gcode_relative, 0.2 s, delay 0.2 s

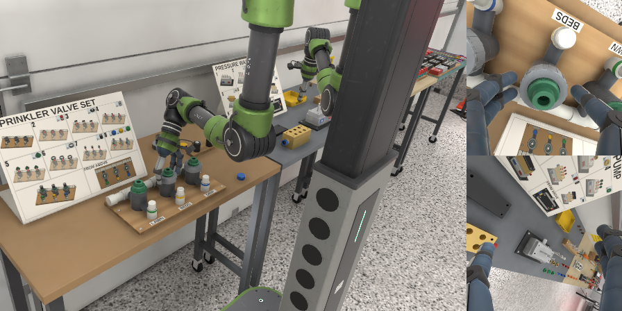R 388 -486 259, 53 -46 -71, 53 -47 71, 126, tips 0 -75 146, 12 74 147, -12 74 147. L 381 213 84, 0 1 -100, -33 94 1, 68, tips 0 43 146, 12 -42 147, -12 -42 147. Camera -433 893 792, 55 -67 -50, -73 -67 11

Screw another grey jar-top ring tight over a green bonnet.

T2 G91 G1 X0.0 Y0.0 Z0.0 A0.0 B0.0 C0.0 S49.7
T2 M100 (thumb) 0.0 -12.7 0.0
T2 M100 (index) 0.0 12.4 0.0
T2 M100 (middle) 0.0 12.3 0.0
